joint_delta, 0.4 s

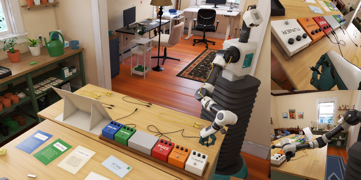R joints 13 42 82 17 -109 116, 362 -576 62, 12 14 -98, -58 -79 -18, 1, tips 19 35 106, 19 56 108, 6 45 63, -10 43 56, -22 41 51. Torso joints 430. Base. Camera 1152 -1451 1051, -79 38 -48, 44 90 0

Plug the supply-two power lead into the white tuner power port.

R529531414603538589499t501507497i501492495m500500501r500500500l500500500 B500500500
